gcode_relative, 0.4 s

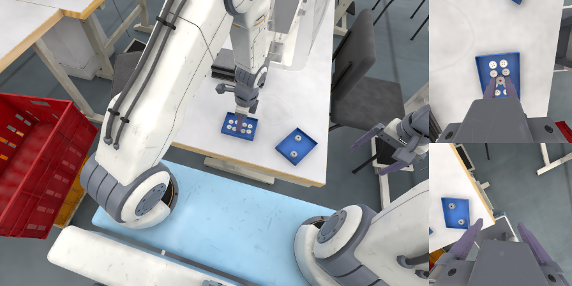R 557 -318 133, 0 0 -100, -52 -85 0, 80. L 639 50 22, 0 0 -100, -100 1 0, 20. Camera 222 19 642, 45 14 -88, 29 -96 0

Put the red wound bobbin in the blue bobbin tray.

T1 G91 G1 X0.0 Y0.0 Z0.0 A0.0 B0.0 C0.0 S80.0
T2 G91 G1 X0.2 Y0.3 Z25.2 A0.0 B0.0 C0.0 S14.8
